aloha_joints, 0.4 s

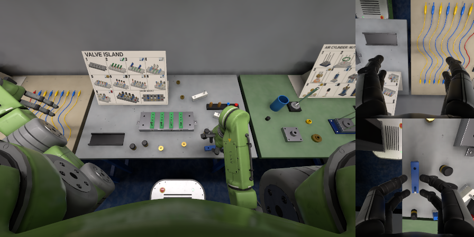R joints -4 -48 59 103 118 151 115, 315 -181 82, 0 0 -100, 99 11 0, 24, tips 19 -22 145, 18 18 145, -18 18 145, -18 -18 145. L joints 50 14 82 19 66 -155 -73, 402 576 252, 0 0 -100, 0 100 0, 126, tips 18 74 147, 18 -74 147, -18 -74 147, -18 74 147. Torso joints 778. Base. Head 0 62. Camera 96 2 756, 47 0 -88, 0 -100 0
[0.866, 0.243, 1.435, 0.339, 1.157, -2.710, -1.280, 1.00, 0.018, 0.074, 0.147, 0.018, -0.074, 0.147, -0.018, -0.074, 0.147, -0.018, 0.074, 0.147, -0.068, -0.845, 1.029, 1.798, 2.054, 2.628, 2.007, 0.19, 0.019, -0.022, 0.145, 0.018, 0.018, 0.145, -0.018, 0.018, 0.145, -0.018, -0.018, 0.145, 0.778, 0.000, 0.000, 0.000, 0.001, 1.082]

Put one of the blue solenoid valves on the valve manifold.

[0.866, 0.243, 1.435, 0.339, 1.157, -2.710, -1.280, 1.00, 0.018, 0.074, 0.147, 0.018, -0.074, 0.147, -0.018, -0.074, 0.147, -0.018, 0.074, 0.147, -0.071, -0.803, 0.953, 1.813, 2.093, 2.580, 2.050, 0.26, 0.019, -0.024, 0.147, 0.018, 0.025, 0.147, -0.018, 0.025, 0.147, -0.018, -0.025, 0.147, 0.778, 0.000, 0.000, 0.000, 0.000, 1.081]
